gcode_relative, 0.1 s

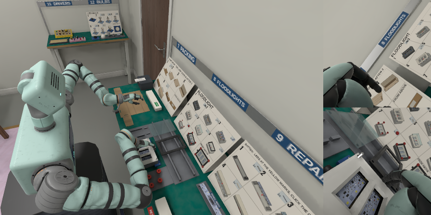R 429 3 34, 2 -5 -100, 100 -2 2, 81, tips 13 -20 97, 18 99 98, 3 99 100. L 499 293 167, 76 0 -65, -63 18 -75, 17, tips 13 -19 104, 13 -60 106, 5 -36 62. Base. Camera 268 -573 920, 30 68 -67, 93 -38 4

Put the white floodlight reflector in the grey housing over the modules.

T1 G91 G1 X0.3 Y-0.1 Z-0.5
